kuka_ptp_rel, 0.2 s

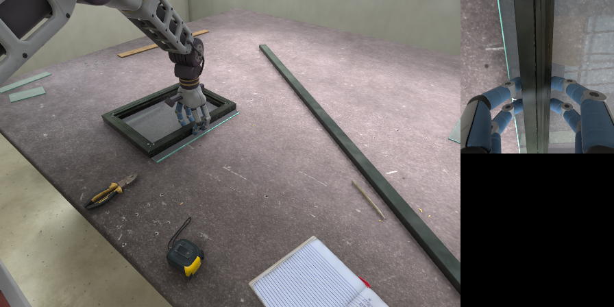R joints -17 64 70 0 46 -69, 917 204 20, 0 0 -100, 7 100 0, 34, tips 19 -26 147, 18 25 146, -18 24 146, -18 -25 147. Torso joints 473. Camera 414 -342 549, 59 46 -67, 62 -78 1

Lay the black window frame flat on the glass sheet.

PTP_REL {A1 -0.04, A2 -0.93, A3 0.55, A4 0.00, A5 0.35, A6 0.04}
GRIP(33.9)
SET_index({index_x 0.0, index_y 1.2, index_z -0.8})
SET_middle({middle_x 0.0, middle_y 1.3, middle_z -1.3})
SET_ring({ring_x 0.0, ring_y -1.7, ring_z -0.6})
